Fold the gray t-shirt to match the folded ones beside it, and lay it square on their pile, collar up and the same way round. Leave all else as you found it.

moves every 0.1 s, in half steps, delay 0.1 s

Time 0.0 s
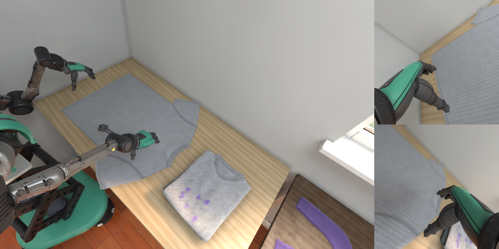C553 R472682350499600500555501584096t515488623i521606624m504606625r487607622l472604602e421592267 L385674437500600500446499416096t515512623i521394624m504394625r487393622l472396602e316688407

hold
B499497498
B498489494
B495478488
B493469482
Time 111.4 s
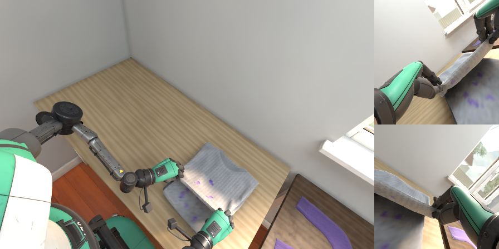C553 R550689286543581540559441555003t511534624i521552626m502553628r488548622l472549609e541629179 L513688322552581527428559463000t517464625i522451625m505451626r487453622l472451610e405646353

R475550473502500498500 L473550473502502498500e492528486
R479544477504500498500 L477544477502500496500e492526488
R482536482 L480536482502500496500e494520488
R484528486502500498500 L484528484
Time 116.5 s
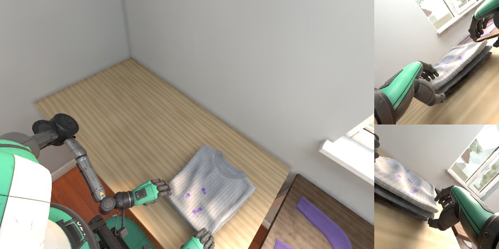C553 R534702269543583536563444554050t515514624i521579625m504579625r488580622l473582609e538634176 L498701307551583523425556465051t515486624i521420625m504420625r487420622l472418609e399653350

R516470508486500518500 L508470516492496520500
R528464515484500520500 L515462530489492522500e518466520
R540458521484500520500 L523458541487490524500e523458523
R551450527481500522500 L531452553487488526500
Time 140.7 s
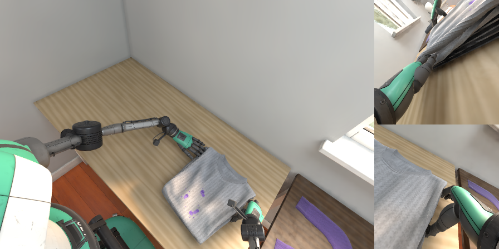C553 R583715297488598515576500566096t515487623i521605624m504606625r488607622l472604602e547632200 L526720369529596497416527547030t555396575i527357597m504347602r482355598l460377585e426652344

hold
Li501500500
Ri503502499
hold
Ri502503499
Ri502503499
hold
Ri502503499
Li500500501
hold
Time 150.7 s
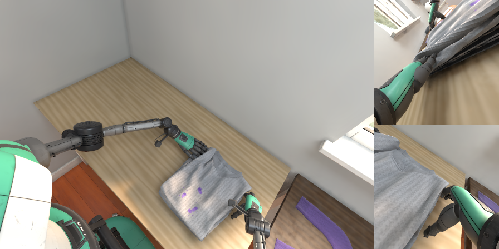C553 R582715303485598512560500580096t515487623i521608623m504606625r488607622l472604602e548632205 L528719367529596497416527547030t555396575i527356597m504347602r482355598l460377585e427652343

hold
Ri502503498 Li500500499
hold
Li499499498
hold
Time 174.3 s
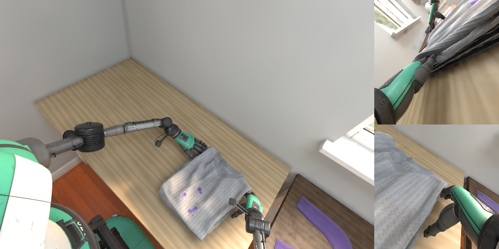C553 R583715303485598512562500578096t515487623i521606624m504606625r488607622l472604602e548632206 L528719368529596497416527548029t555396575i527357598m505348603r482355597l460377585e428652343

L492492512i500500499
L490494514m500499499
L490496514500498500500i499499499
L490500512m499498498
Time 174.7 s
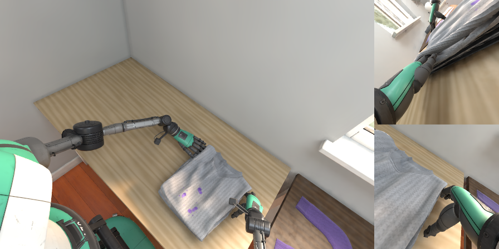C553 R583715303485598512562500578096t515487623i521606624m504606625r488607622l472604602e548632206 L526718371529596498416527547029t555396575i527357597m505347603r482355597l460377585e427652344

L492500510500496500500
L494500508500496500500
L496500506
L496500504500498500500
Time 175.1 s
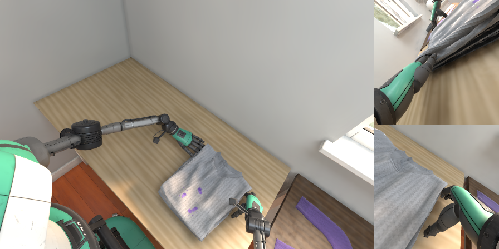C553 R583715303485598512562500578096t515487623i521606624m504606625r488607622l472604602e548632206 L525718372529596498415527545030t555396575i527357597m504346602r482355597l460377585e426652344

hold
hold
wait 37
L500498502500498500500
L502498504500496500500
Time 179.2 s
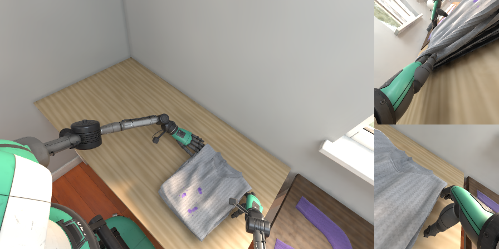C553 R583715303485598512562500578096t515487623i521606624m504606625r488607622l472604602e548632206 L525718373529596498414527544030t555396575i527357597m504346602r482355597l460377585e425652345

L502500504500496500500
L504500504500496500500
L504500506500494500500
L506500508500492500500
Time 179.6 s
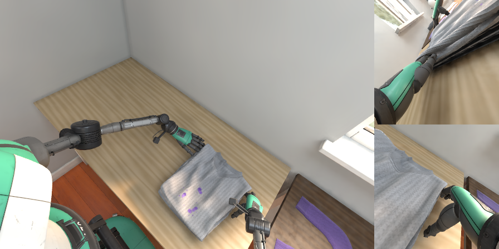C553 R583715303485598512562500578096t515487623i521606624m504606625r488607622l472604602e548632206 L525718374529596499413526541030t555396575i527357597m504346602r482355597l460377585e425652344

L506500510500490500500
L508498512500488498500
L508498514500486498500
L510500518500484500500
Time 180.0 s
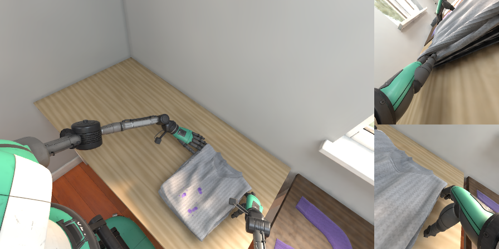C553 R583715303485598512562500578096t515487623i521606624m504606625r488607622l472604602e548632206 L527718376529596501410527535030t555396575i527357597m504346602r482355597l460377585e425652344

L511500524502482500500
L511498530502480500500
L501498534500482500500
L489498536500488500500e498488506
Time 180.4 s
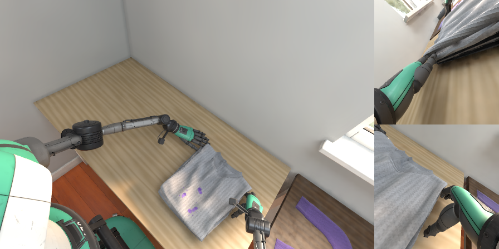C553 R583715303485598512562500578096t515487623i521606624m504606625r488607622l472604602e548632206 L529718381528596505406527523030t555396575i527357597m504346602r482355597l460377585e427651344

L469494537500494500500
L453488539
L453482531
L459478521
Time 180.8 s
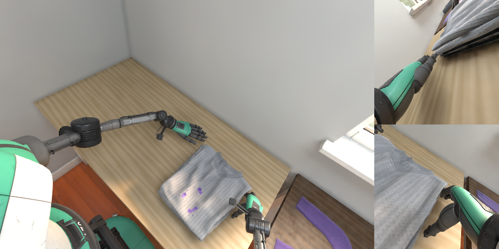C553 R583715303485598512562500578096t515487623i521606624m504606625r488607622l472604602e548632206 L521716390528596506406527519030t555396575i527357597m504346602r482355597l460377585e421650348

L468472513500500502500
L470466509498500504500
L474458505
L474456503496502504500
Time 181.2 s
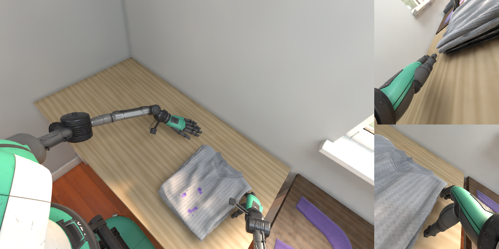C553 R583715303485598512562500578096t515487623i521606624m504606625r488607622l472604602e548632206 L515709392527596506405525519030t555396575i527357597m504346602r482355597l460377585e412648352

L478456499496502504500
L482456496496500504500
L484458494496500504500
L486460494496502504500e480474514
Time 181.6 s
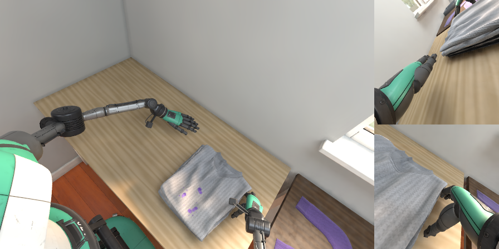C553 R583715303485598512562500578096t515487623i521606624m504606625r488607622l472604602e548632206 L511701392524597504405523519030t555396575i527357597m504346602r482355597l460377585e406644355

L490466492496502504500
L492470494498500504500
L494476494498500504500
L496478496
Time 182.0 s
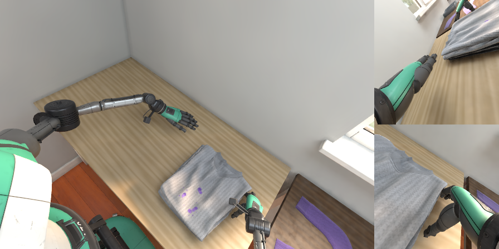C553 R583715303485598512562500578096t515487623i521606624m504606625r488607622l472604602e548632206 L508694390521598502404521519030t555396575i527357597m504346602r482355597l460377585e403640357

L498482494
L498486496498502502500
L498492498
L498496500500500500500
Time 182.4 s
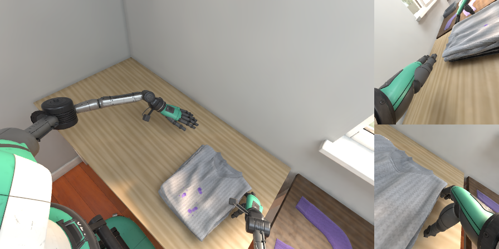C553 R583715303485598512562500578096t515487623i521606624m504606625r488607622l472604602e548632206 L508691389520598501404520520030t555396575i527357597m504346602r482355597l460377585e403639357

hold
L500500500
hold
hold
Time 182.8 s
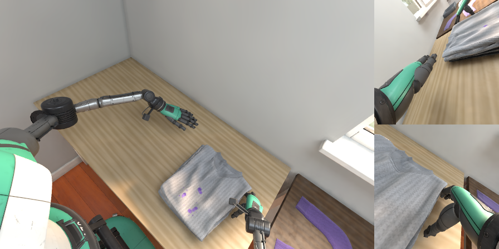C553 R583715303485598512562500578096t515487623i521606624m504606625r488607622l472604602e548632206 L508691389521598501404520520030t555396575i527357597m504346602r482355597l460377585e403639357

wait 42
L498498500
R504500496 L496494498500500502500
R508498494 L492492496500498502500
R512498490 L488486494500498504500
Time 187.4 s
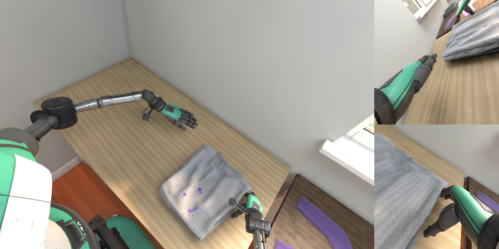C553 R584715303485598512562500578096t515487623i521606624m504606625r488607622l472604602e548632205 L507691389520598501404519519030t555396575i527357597m504346602r482355597l460377585e401638357

R514496486500498500500 L484482492498496504500
R520492480500496500500 L478474489498496506500
R527488477500494500500 L474470487500496508500
R531482475502492500500 L466462485500494510500
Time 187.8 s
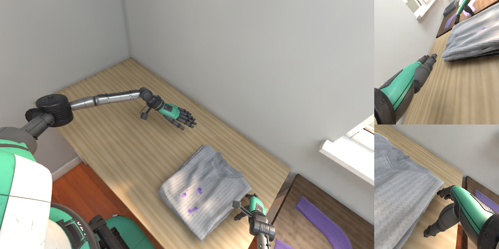C553 R588714299484598512560500580096t515487623i521606624m504606625r488607622l472604602e548632204 L503686387516599501403515517030t555396575i527357597m504346602r482355597l460377585e396635358

R531476475502490500500 L460456481498492512500
R533464473502488498500 L456450479498492512500
R533452473502484498500 L452446479498490514500
R531444475504482498500 L452444479498490514500
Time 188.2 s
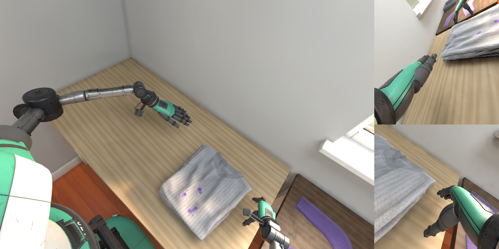C553 R594708294484598512555499584096t515487623i521606624m504606625r488607622l472604602e548630200 L495678384508600502401508511030t555396575i527357597m504346602r482355597l460377585e388629359

R527442477506482496500 L453446477498490516500
R521446478504482496500e500484484 L455448477498492514500
R518450482504482498500e502484492 L458452481498492514500
R514454486504482500500 L464460485498494512500
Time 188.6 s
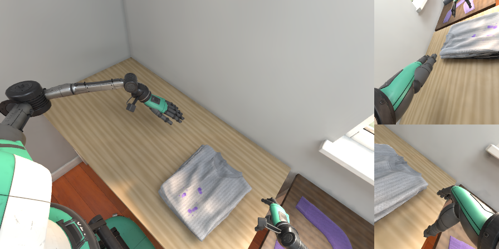C553 R599697290485598513543495590096t515487623i521606624m504606625r488607622l472604602e548628197 L485667379498600501400498504030t555396575i527357597m504346602r482355597l460377585e381624359

R510462490504484500500 L470466487498494510500
R508468492502488498500 L476472487498496508500
R504476494502490498500 L480478492500496506500e492482500
R504482494502492500500 L486484494500498504500
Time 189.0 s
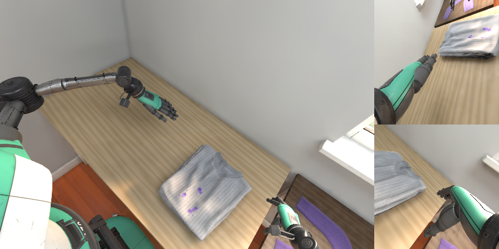C553 R601689288484598514533492594096t515487623i521606624m504606625r488607622l472604602e548627197 L478660376491600500400491500030t555396575i527357597m504346602r482355597l460377585e378621359

R502488496 L490488496
R502492500500498500500 L496494496498500502500
R500498500
L500500500
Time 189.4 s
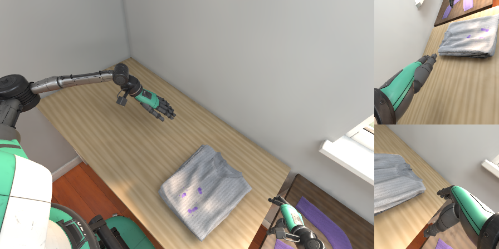C553 R601687287484598514530492595096t515487623i521606624m504606625r488607622l472604602e548626197 L477659376490600500400490500030t555396575i527357597m504346602r482355597l460377585e377620359

hold
hold
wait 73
L502504502
L504508502502502498500
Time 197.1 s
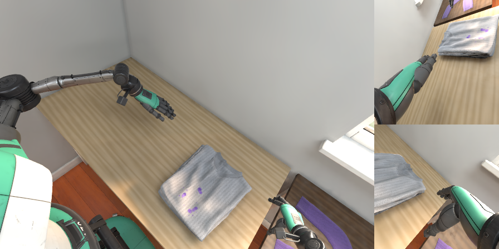C553 R601687287484598514531492595096t515487623i521606624m504606625r488607622l472604602e548626197 L477659376490600500400490500030t555396575i527357597m504346602r482355597l460377585e377620359

L506512502
L506514504502504496500
L506518506500504496500
L508522506500506496500
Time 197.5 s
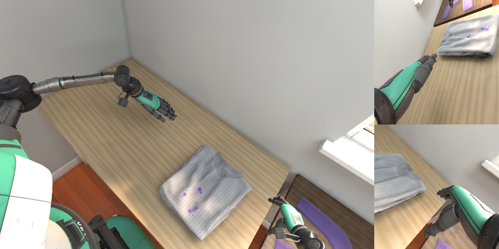C553 R601687287484598514531492595096t515487623i521606624m504606625r488607622l472604602e548626197 L479662377492600501400492502030t555396575i527357597m504346602r482355597l460377585e377621359

L512528506502506494500
L514532506502508494500
L516540508502510492500
L520544510502510490500
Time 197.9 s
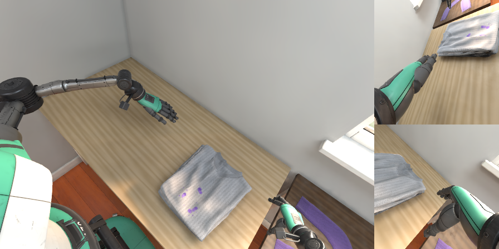C553 R601687287484598514531492595096t515487623i521606624m504606625r488607622l472604602e548626197 L482668378497600502400496508030t555396575i527357597m504346602r482355597l460377585e379623359

L522550511502510490500
L524554511502512490500
L526560511502514488500
L530564511502514488500
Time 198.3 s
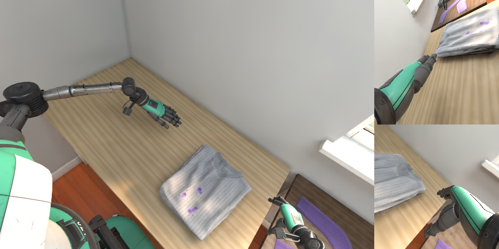C553 R601687287484598513531492595096t515487623i521606624m504606625r488607622l472604602e548626197 L487680381504600503401504516030t555396575i527357597m504346602r482355597l460377585e382629359

L532566509502514488500
L532568509500516488500
L532568509500516486500e538534495
L534568509500514486500
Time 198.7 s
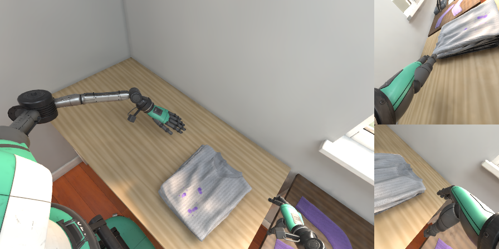C553 R601687287484598513531492595096t515487623i521606624m504606625r488607622l472604602e548626197 L493692382512599502404511526030t555396575i527357597m504346602r482355597l460377585e390636358

L534566507502514486500
L532566505500514488500
L532562503500512488500
L530558503500512490500
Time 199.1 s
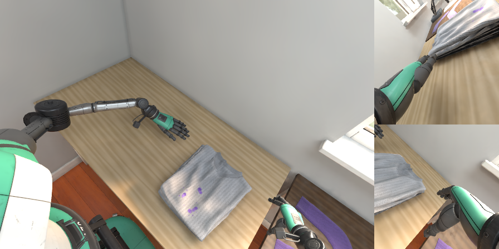C553 R601687287484598513531492595096t515487623i521606624m504606625r488607622l472604602e548626197 L501707384522598499409521536030t555396575i527357597m504346602r482355597l460377585e400645355

L528550501500512492500
L528542499500510494500
L526536495502508496500
L522530495502508496500
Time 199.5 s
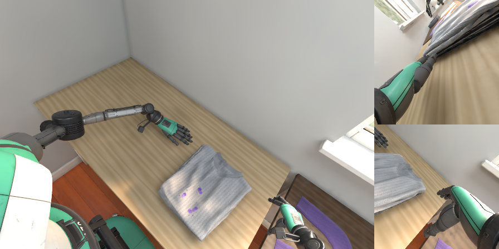C553 R601687287484598513531492595096t515487623i521606624m504606625r488607622l472604602e548626197 L507717383527596497413525543030t555396575i527357597m504346602r482355597l460377585e412650350

L520522494500506498500
L518518494500504498500
L516514494500504500500
L512512494500504500500
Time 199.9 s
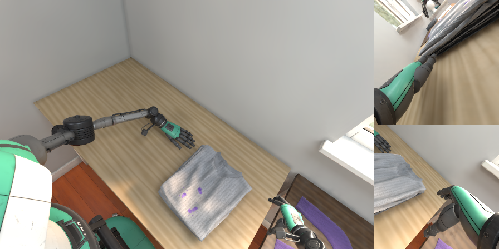C553 R601687287484598513531492595096t515487623i521606624m504606625r488607622l472604602e548626197 L511721382528596496415527546030t555396575i527357597m504346602r482355597l460377585e420651347

L512506494
L510506496500502500500
L508504496
L506502494
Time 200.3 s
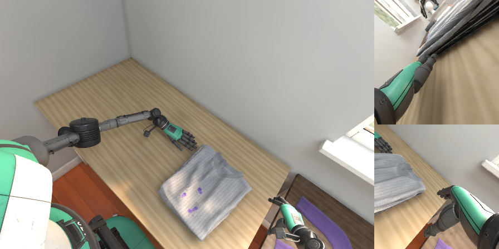C553 R601687287484598513531492595096t515487623i521606624m504606625r488607622l472604602e548626197 L513722381528596495416527547030t555396575i527357597m504346602r482355597l460377585e426651345

L508500492
L512498488
L518498484
L520496482
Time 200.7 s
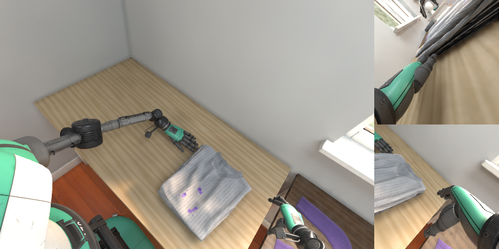C553 R601687287484598513531492595096t515487623i521606624m504606625r488607622l472604602e548626197 L516722378528596495416527547030t555396575i527357597m504346602r482355597l460377585e426651345

L518494484
L514494488
L510494490
L508494494m501500500
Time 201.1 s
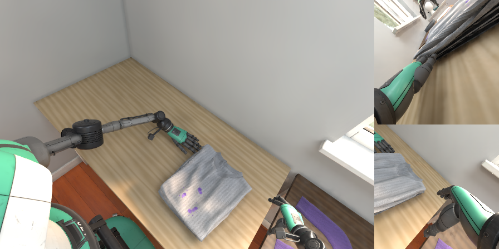C553 R601687287484598513530492595096t515487623i521606624m504606625r488607622l472604602e548626197 L519722376528596495416527547030t555396575i527357597m503347602r482355597l460377585e427651344

hold
L502498498
hold
hold
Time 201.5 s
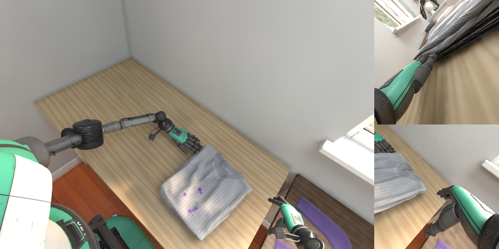C553 R601687287484598513531492595096t515487623i521606624m504606625r488607622l472604602e548626197 L520721376528596495416527547029t555396575i527357597m504347602r482355597l460377585e427651344

Lm501500499
hold
Lm502500499
Lm501501501
Lm501501501
hold
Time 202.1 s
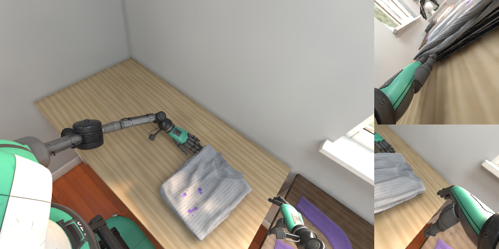C553 R601687287484598513531492595096t515487623i521606624m504606625r488607622l472604602e548626197 L520721375528596495416527547029t555396575i527357597m505347602r482355597l460377585e427651344

Lm501501502
hold
hold
Lm501500500
Lm500499500
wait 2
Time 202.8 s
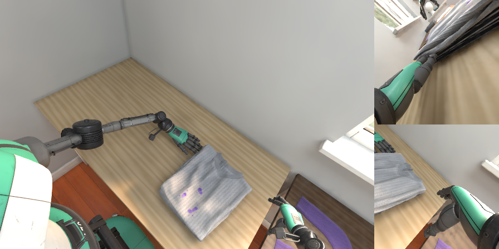C553 R601687287484598513531492595096t515487623i521606624m504606625r488607622l472604602e548626197 L520721376528596495416527547030t555396575i527357597m505346602r482355597l460377585e427651344

Lm500499498
Lm500499499
Lm500499498
Lm500501501
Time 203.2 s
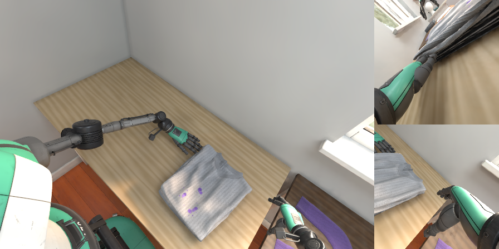C553 R601687287484598513531492595096t515487623i521606624m504606625r488607622l472604602e548626197 L520721375528596495416527547030t555396575i527357597m505345601r482355597l460377585e427651344

hold
hold
Lm500499498
hold
